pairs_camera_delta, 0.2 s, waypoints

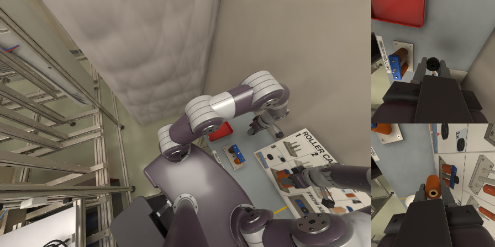R 490 269 596, 0 46 89, 93 -33 17, 38. L 394 50 728, 0 47 88, 94 -31 17, 33. Base. Camera 1687, 0 -46 -89

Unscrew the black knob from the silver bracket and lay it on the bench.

R: position x=+0 y=+0 z=+0 rotation rx=+0.0 ry=-0.1 rz=+0.0 grip=-14 | L: position x=+18 y=-1 z=+48 rotation rx=+0.5 ry=+4.7 rz=+8.2 grip=-13 | base forward=+0 left=+0 turn_left=+0.0
